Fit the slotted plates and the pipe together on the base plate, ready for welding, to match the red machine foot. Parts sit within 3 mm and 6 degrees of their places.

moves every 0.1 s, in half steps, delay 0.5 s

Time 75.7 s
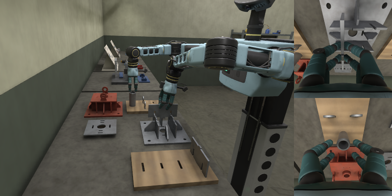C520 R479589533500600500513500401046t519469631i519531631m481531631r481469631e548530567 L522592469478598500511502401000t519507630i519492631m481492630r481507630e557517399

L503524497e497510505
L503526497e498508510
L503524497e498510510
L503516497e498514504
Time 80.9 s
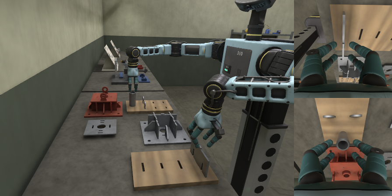C520 R479589533500600501513500401046t519469631i519531631m481531631r481469631e548530567 L551593396497598520401500486028t519522631i519478631m481478631r481522631e617525347

L502512501t500496500i500505500m500505500r500496500
Lt500496500i500505500m500505500
Lt500496500i500505500m500505500r500496500
Lt500496500i500505500m500505500
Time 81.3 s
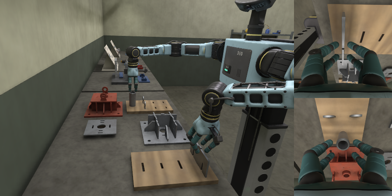C520 R479589533500600501513500401046t519469631i519531631m481531631r481469631e548530567 L551600397497598521401500486018t519517631i519483631m481483631r481518631e616526347

L502500501t500498500i500503500m500505500r500496501
Lt500501500i500500499m500499500r500496501
Lt500495498i500508497m500507497r500495498
Lt500486493i500521489m500520489r500482490
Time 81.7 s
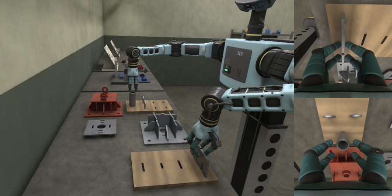C520 R479589533500600501513500401046t519469631i519531631m481531631r481469631e548530567 L551603397497598521401500486007t519512631i519489631m481489631r481513631e615526347

L502494501t500479488i500531480m500531480r500472481
L502484501t500478488i500533478m500532478r500469479
L500460504500498500500r500470480
L497436512500492500500i500532478
